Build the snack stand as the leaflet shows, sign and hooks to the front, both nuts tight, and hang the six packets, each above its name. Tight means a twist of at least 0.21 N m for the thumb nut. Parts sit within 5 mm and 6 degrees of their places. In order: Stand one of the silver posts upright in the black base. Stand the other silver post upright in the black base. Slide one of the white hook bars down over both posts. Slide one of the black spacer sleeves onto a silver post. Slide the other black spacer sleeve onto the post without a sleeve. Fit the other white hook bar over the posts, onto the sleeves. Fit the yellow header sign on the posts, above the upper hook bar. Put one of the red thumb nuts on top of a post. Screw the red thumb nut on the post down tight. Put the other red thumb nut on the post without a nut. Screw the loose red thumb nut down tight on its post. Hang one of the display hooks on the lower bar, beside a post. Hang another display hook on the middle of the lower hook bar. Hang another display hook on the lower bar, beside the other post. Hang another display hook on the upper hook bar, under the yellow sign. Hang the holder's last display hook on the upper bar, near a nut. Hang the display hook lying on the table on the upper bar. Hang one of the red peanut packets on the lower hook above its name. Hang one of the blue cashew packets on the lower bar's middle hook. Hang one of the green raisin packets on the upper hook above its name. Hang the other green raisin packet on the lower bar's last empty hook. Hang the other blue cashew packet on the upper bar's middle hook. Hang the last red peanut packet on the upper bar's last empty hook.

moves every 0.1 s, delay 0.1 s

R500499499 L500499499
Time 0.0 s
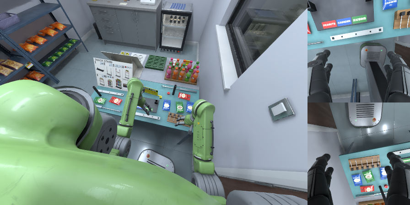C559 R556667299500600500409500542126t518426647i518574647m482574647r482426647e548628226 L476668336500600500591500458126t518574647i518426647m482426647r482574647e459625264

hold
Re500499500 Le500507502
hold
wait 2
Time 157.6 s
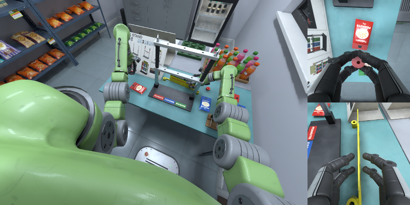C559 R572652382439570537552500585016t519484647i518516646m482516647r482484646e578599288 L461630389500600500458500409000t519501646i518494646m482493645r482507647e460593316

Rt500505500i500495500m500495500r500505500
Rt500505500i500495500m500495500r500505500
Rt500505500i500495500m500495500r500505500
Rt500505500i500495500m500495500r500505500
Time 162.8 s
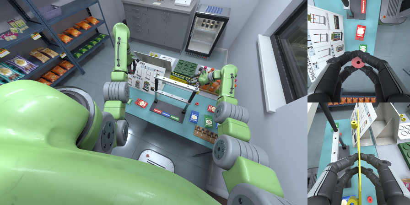C559 R571651382439570537552500585000t519495645i518507646m482507646r482495645e578598288 L461629389500600500458500409000t519501646i518494646m482493645r482507647e459592315

R500489498
R499482498t500530479i500456463m500455462
R498476498
R498473498
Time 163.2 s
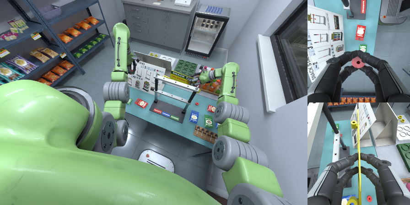C559 R571646382439570537552500585000t519495645i518507646m482507646r482495645e578598287 L461629389500600500458500409000t519501646i518494646m482493645r482507647e459592315

R499471498
R499471498
R499471498
R499472498
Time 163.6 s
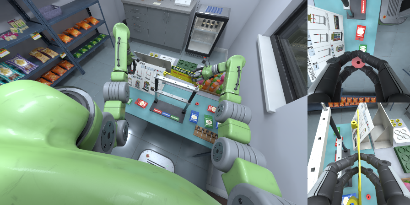C559 R571635382440570537552500585000t519495645i518507646m482507646r482495645e577595287 L461629389500600500458500409000t519501646i518494646m482493645r482507647e460592315

R499471498
R499471497
R498470497
R497470497
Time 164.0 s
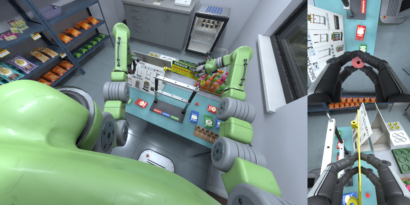C559 R570623382440570537552500585000t519495645i518507646m482507646r482495645e577590288 L461629389500600500458500409000t519501646i518494646m482493645r482507647e459592315

R498470497
R498471496
R498473495
R494478493500499500500
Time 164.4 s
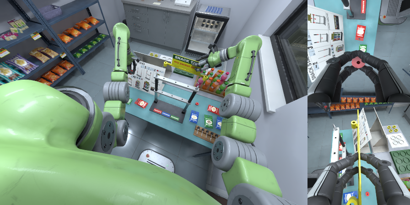C559 R569611381440570537552500585000t519495645i518507646m482507646r482495645e577585288 L461629389500600500458500409000t519501646i518494646m482493645r482507647e460592315

R490485489500498500500
R486491485500496501500
R483496481500496501500
R482498479500496500500
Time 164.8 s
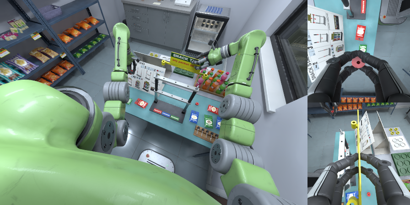C559 R565606377438570535549500587000t519495645i518507646m482507646r482495645e575583287 L461629389500600500458500409000t519501646i518494646m482493645r482507647e460592315

R481499479500495500500
R483501480
R488505483500497501500
R493507486
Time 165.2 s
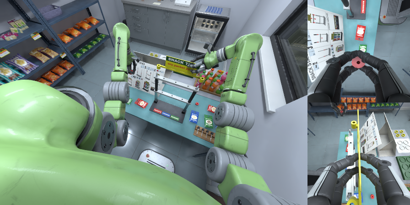C559 R557606370437571533545499589000t519495645i518507646m482507646r482495645e571588282 L461629389500600500458500409000t519501646i518494646m482493645r482507647e460592316

R496507489499498501500
R497505492
hold
hold
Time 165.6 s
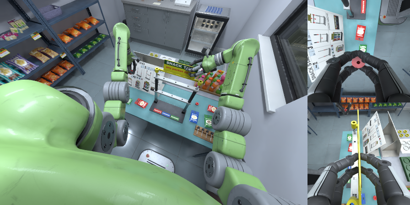C559 R555609366436570531543500590000t519495645i518507646m482507646r482495645e570591279 L461629389500600500458500409000t519501646i518494646m482493645r482507647e460592316

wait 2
R501500498
R501501499
R501502499
R501502499
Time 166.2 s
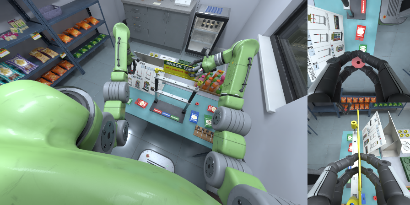C559 R555609366436570531543500590000t519495645i518507646m482507646r482495645e570592279 L461629389500600500458500409000t519501646i518494646m482493645r482507647e460592316

R501502498
R501502498
R501502498
R500503498
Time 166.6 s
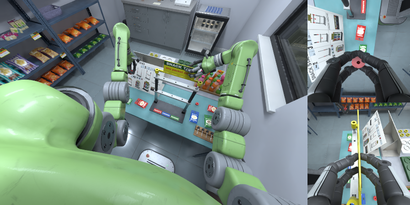C559 R555611367436570531543500590000t519495645i518507646m482507646r482495645e570592279 L461629389500600500458500409000t519501646i518494646m482493645r482507647e460592316

R500503498t500529480i499456462r499542465
R501503498
R501503498
R501503498
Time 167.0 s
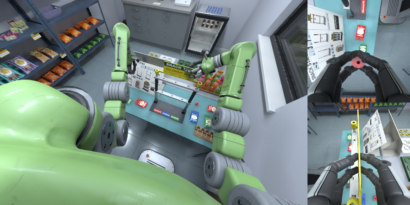C559 R555612367436570531543500590000t519495645i518507646m482507646r482495645e570593279 L461629389500600500458500409000t519501646i518494646m482493645r482507647e460592316

R500502498
R500501498
R500501498
hold
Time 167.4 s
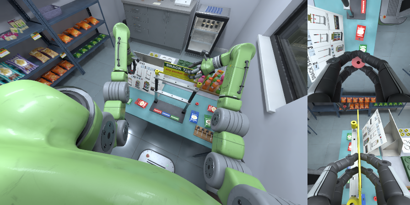C559 R555614367436570531543500590000t519495645i518507646m482507646r482495645e570594278 L461629389500600500458500409000t519501646i518494646m482493645r482507647e460592316

R501500498
hold
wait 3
R500500497
R500501497
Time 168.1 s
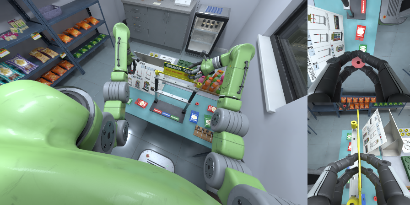C559 R555614367436570531543500590000t519495645i518507646m482507646r482495645e570594278 L461629389500600500458500409000t519501646i518494646m482493645r482507647e460592316

R500502497
R501502498
R501502498
R500502498
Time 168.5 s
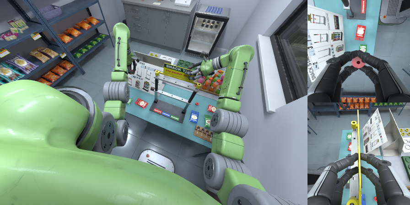C559 R555615366436570531543500590000t519495645i518507646m482506646r482495645e570595278 L461629389500600500458500409000t519501646i518494646m482493645r482507647e460592316

R500502498
R500502497
R500502497
R500502497
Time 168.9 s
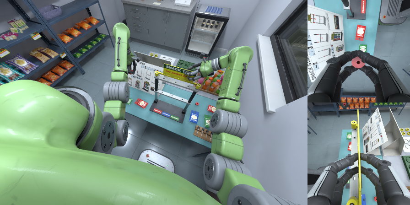C559 R555617366436570531543500590000t519495645i518507646m482507646r482495645e569596278 L461629389500600500458500409000t519501646i518494646m482493645r482507647e460592316

R501503498
R501503498
R501502499
R501502499
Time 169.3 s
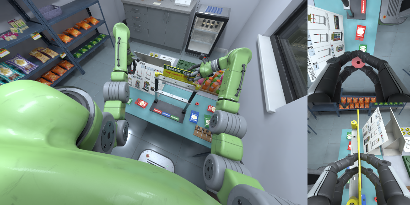C559 R555618366436570531543500590000t519495645i518507646m482506646r482495645e569597277 L461629389500600500458500409000t519501646i518494646m482493645r482507647e460592316

R500502499
R500503498
R500503497
R501503498
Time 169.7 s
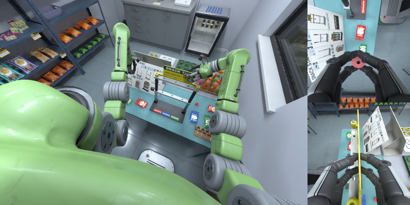C559 R555620366436570531543500590000t519495645i518507646m482507646r482495645e569597277 L461629389500600500458500409000t519501646i518494646m482493645r482507647e460592316

R501502498
R501503498
R500504498
R500499498
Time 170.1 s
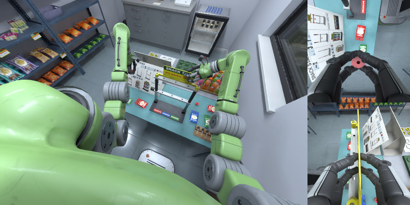C559 R555620367436570531543500590000t519495645i518507645m482506646r482495645e569598277 L461629389500600500458500409000t519501646i518494646m482493645r482507647e460592316

hold
hold
R501499499
hold
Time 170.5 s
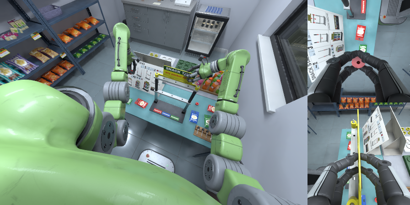C559 R555620366436570531543500590000t519495645i518507645m482506646r482495645e569598277 L461629389500600500458500409000t519501646i518494646m482493645r482507647e460592316

hold
Rt500522487i499464474m499463473r499534475
Rt500508496i500486493m500486493r500513493
Rt500499500i500500501m500500501r500500501
Rt500499500i500501500m500501500r500499500
R500500498t500499500i500501500m500501500
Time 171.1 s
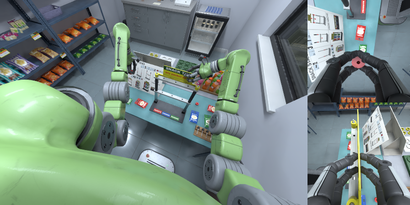C559 R555620366436570531543500590000t519493646i518509647m482508647r482493647e569597277 L461629389500600500458500409000t519501646i518494646m482493645r482507647e460592316

Rt500499499i500502499m500502499r500499499
Rt500495499i500505499m500506499r500495499
Rt500487500i500513500m500513499r500487500
Rt500486501i500513500m500513500r500485500
Ri500509501r500490501
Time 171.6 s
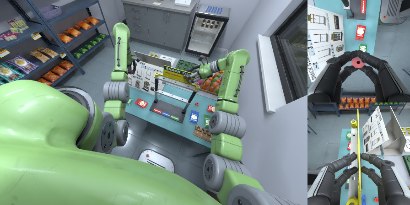C559 R555620366436570531543500590012t519487645i518514646m482514646r482487646e569598277 L461629389500600500458500409000t519501646i518494646m482493645r482507647e460592316

Rm500504501
hold
hold
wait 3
R503497497 L506497498500496500500
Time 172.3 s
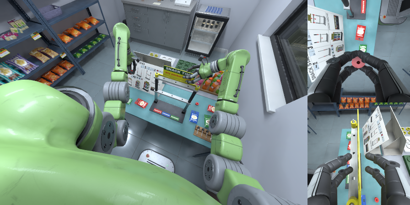C559 R555620366436570531543500590030t519477646i518523647m482523647r482477647e569598277 L461629389500600500458500409000t519501646i518494646m482493645r482507647e460592316

R505494496 L512495497500492500500
R507491495 L517491497500488500500
R509489495e503497501 L519489497500486500500e508484500
R510489494 L521489497500484500500
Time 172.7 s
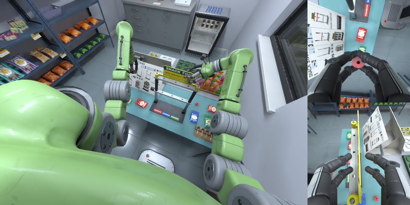C559 R557618365436570531543500590030t519477646i518523647m482523647r482477647e570597277 L466627389500600500470500405000t519501646i518494646m482493645r482507647e461590315

R510489493 L521489496500484500500
R510490493 L522490496500484500500
R510488494 L522489496500484499500
R510489494 L522490496500484499500e509493501
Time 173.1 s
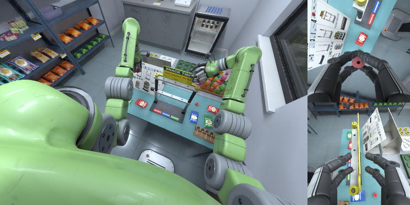C559 R561614363436570531543500590030t519477646i518523647m482523647r482477647e572595277 L475624388500600500493500400000t519501646i518494646m482493645r482507647e465584314

R510489494501500501500e504496502 L521490496500484500500e510495503
R510489494e505500501 L522492496500484500500e510496503
R510489493501500502500 L524493496500484499500e511496503
R510489493502500504500e505497500 L524496496500485500500e511497502
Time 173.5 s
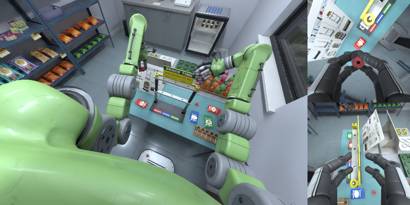C559 R565609361435569532544500590030t519477646i518523647m482523647r482477647e574594276 L484620386500600500517500401000t519501646i518494646m482493645r482507647e469581314

R511490493502500504500 L525499496500486500500e512499503
R511491493502500504500 L526500496500485500500e513501504
R511490493502500504500 L527498497501485500500
R511490492502500505500 L527498497501486499500
